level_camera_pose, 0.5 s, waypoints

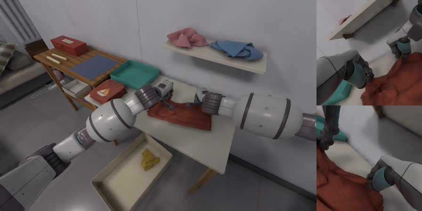R 237 588 545, 4 97 25, 16 -26 95, 0, tips 21 49 154, 30 66 156, 6 62 154. L 55 532 545, 16 92 35, -37 38 -85, 0, tips 16 -53 150, 32 -61 153, 6 -68 156. Base. Head 12 48. Camera 1381, 0 74 67, 100 0 0
R559647386504597525516474595000t500500500i500500500m500500500 L514633386516592535463538415000t500500500i500500500m500500500 B500500500 E500500

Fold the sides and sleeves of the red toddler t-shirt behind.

R559647386505597525516474595000t505539482i499472487m501489495 L514634385515592536465538415000t509473488i496517492m501515493
